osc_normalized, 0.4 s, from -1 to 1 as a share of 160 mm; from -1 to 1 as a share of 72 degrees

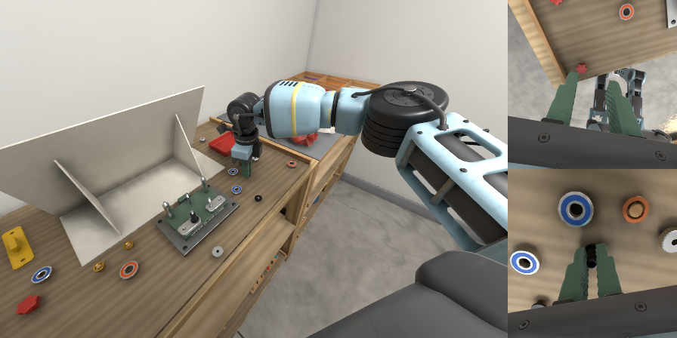R 622 -153 891, 0 0 -100, 79 -61 0, 11. L 347 232 1129, 0 0 -100, 0 -100 0, 32. Base. Camera 204 -28 1288, 71 -25 -66, -33 -94 0

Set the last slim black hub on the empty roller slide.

[-0.079, 0.105, 0.286, 0.000, 0.000, 0.000, 0.99, 0.068, 0.110, -0.152, -0.007, -0.099, -0.161, 0.42, 0.000, 0.000, 0.000]
